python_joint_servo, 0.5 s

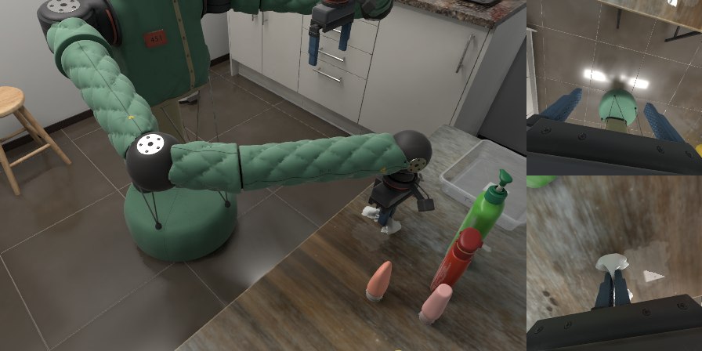R joints 81 13 -82 67 79 -91 60, 937 56 773, 0 0 -100, -11 -99 0, 5. L joints 82 48 -57 123 100 -115 76, 610 197 1033, 0 0 -100, 0 -100 0, 110. Torso joints 512. Camera 1149 -548 1461, -52 50 -69, 69 72 0
right.servo_j([1.412, 0.221, -1.433, 1.166, 1.378, -1.593, 1.040])
right.gripper.move(0.005)
left.servo_j([1.433, 0.830, -1.000, 2.148, 1.748, -2.013, 1.330])
left.gripper.move(0.110)
torso.move(0.512)

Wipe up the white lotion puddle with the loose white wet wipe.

right.servo_j([1.406, 0.249, -1.428, 1.181, 1.376, -1.596, 1.026])
right.gripper.move(0.003)
left.servo_j([1.434, 0.829, -1.000, 2.147, 1.749, -2.013, 1.330])
